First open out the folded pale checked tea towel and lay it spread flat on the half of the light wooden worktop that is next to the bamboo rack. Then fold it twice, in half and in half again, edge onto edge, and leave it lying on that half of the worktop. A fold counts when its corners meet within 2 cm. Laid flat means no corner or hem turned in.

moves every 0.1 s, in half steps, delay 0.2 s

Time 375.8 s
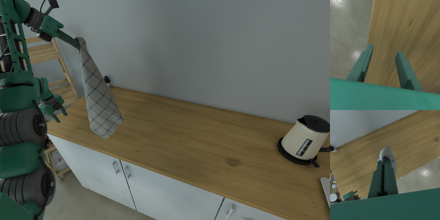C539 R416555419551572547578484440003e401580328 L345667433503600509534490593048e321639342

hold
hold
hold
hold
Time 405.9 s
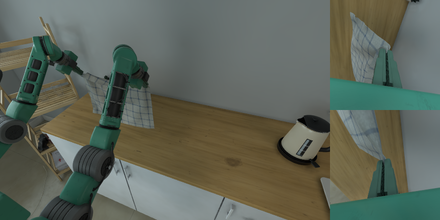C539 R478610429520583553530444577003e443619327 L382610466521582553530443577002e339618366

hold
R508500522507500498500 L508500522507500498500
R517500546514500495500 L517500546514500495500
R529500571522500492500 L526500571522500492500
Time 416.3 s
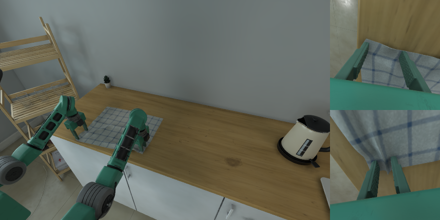C539 R466698400500600500536500593025e438655312 L366696428500600500536500593068e329659345

R502514504500500500493 L500484497
R502514504 L502460507
R503512505500500500493 L505442519
R502514507500500500494 L509438530
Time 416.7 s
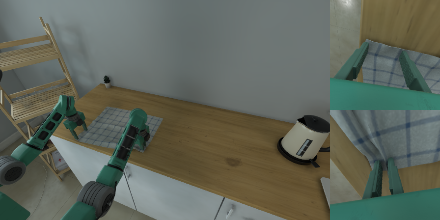C539 R467699402500600500536500593013e438654314 L366693428500600500536500593069e330657345

R502514507 L511450529
R502512507501500498495 L506470518
R503514505
hold
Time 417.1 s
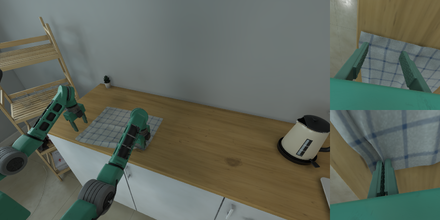C539 R468699404500600500536500593003e439654315 L368682433500600500536500593069e332649351

R500514500
hold
hold
R496498492
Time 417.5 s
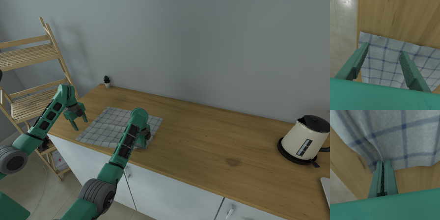C539 R468699404500600501536499593003e439654315 L368682433500600500536500593069e332649351

R495480486
R494462485
R497454488
R498470493 L502500501
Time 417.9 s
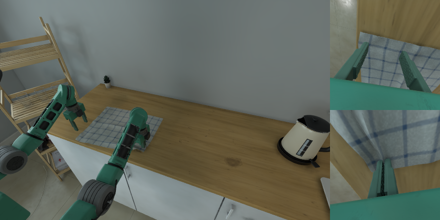C539 R467695402500600501536499593003e438653314 L368682433500600500536500593069e332649351

hold
hold
hold
hold
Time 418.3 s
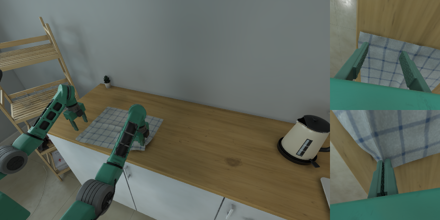C539 R467692401500600500536500593003e438652314 L368682433500600500536500593069e332649351

hold
R502512501 L511502493
R500526503 L522504484500500500496
R500534503 L534506476
R502530504 L542508472500500500493
R502526504 L547508469
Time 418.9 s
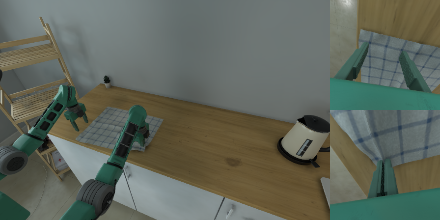C539 R467695402500600500536500593003e438654314 L371683431500600500536500593069e334650350

R502520501500500500510 L551510467500500500497
R498510496500500500509 L553510465
R497504490500500500517 L550510465
R495504486 L542508469
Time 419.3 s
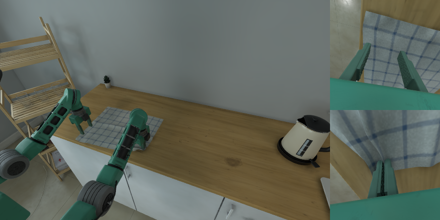C539 R467699402500600500536500593003e438655314 L381684424500600500536500593059e337652346

R495502486499500502525 L534506473498500499497
R494502488 L525504481
R496502489499500502524 L517502488
R494502488 L509502495
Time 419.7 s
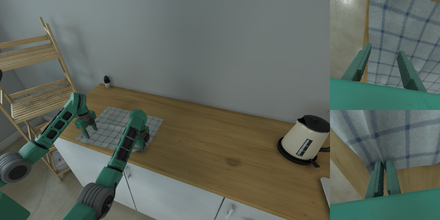C539 R467699401500600501536499593011e438656312 L389686419500600500536500593056e339654345

R495504486498500499519
R495506486
R493508487499500502510
R494506485
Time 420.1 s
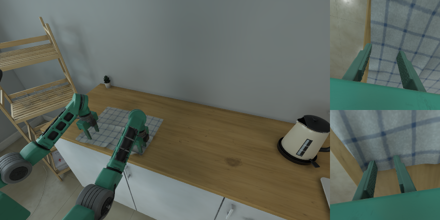C539 R466697399501600500536499593042e437657311 L392686417500600500536500593056e340654344

R494506485500500500512
R494506485
R494508488
R496508489
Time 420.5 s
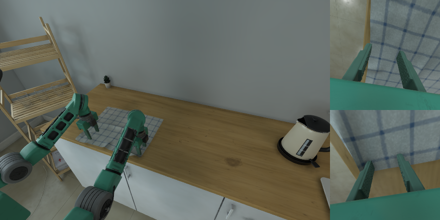C539 R465697397500600501536499593057e436658309 L392686417500600500536500593056e340654344

R498506493
R498496496
R495482496
R482460494
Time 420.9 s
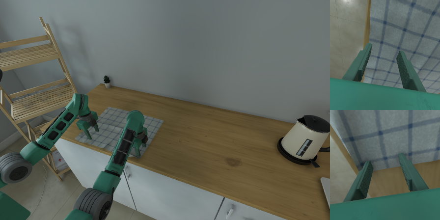C539 R465697396500600500536499593058e436658308 L392686417500600500536500593056e340654344

R467444494500500500487
R449448491
R440464489
R461484492
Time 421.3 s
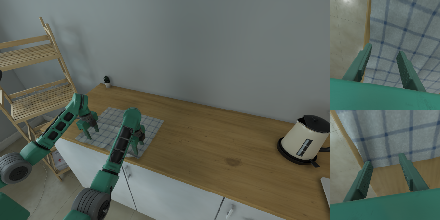C539 R461689394500600501536499593058e435655308 L392686417500600500536500593056e340654344

R487494497
R500500500
hold
hold
